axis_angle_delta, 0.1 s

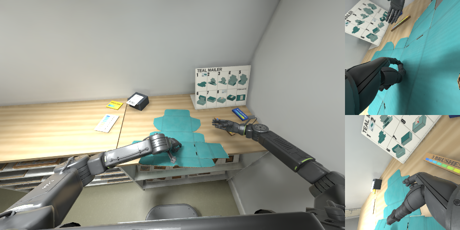R 525 -281 985, 9 100 1, 81 -7 -58, 81, tips 13 -10 103, 17 89 104, 4 90 105, -11 90 102, -23 87 86. L 404 -22 905, -8 7 -99, -74 67 11, 0, tips 28 -66 80, 25 -92 102, 5 -34 54, -8 -31 49, -18 -32 45. Base. Head -3 48. Camera 132 -6 1511, 67 -3 -74, -5 -100 0

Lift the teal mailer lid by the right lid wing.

right position: 0.0 0.0 0.0; thumb: 0.0 0.0 0.0; index: 0.0 0.0 0.0; middle: 0.0 0.0 0.0; ring: 0.0 0.0 0.0; little: 0.0 0.0 0.0
left position: -0.6 0.1 -1.3; rotation: -0.63 -0.78 0.00 2.4; thumb: 0.0 0.0 0.0; middle: 0.0 0.0 0.0; ring: 0.0 0.0 0.0; little: 0.0 0.0 0.0
base: 0.0 0.0 0.0
head: -0.2 0.0
